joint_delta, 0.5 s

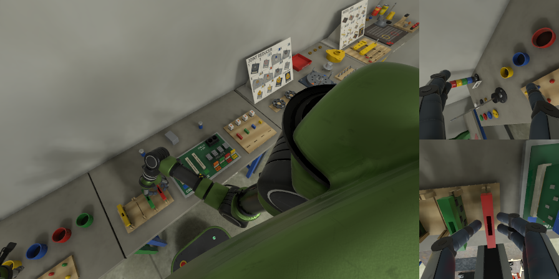R joints -22 4 93 37 -86 113, 440 -8 80, -8 -3 -100, 1 -100 3, 26, tips 0 -22 146, 12 22 146, -12 21 147. L joints 37 1 120 0 -109 0, 473 512 248, 63 47 -62, -50 -37 -78, 126, tips 0 75 145, 12 -74 147, -12 -74 147. Torso joints 775. Base. Head -37 57. Camera 89 -41 927, 43 -33 -84, -60 -80 0

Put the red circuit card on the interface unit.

R500499499500502499474t500510500i500490501m500488500 B500500500 E501500
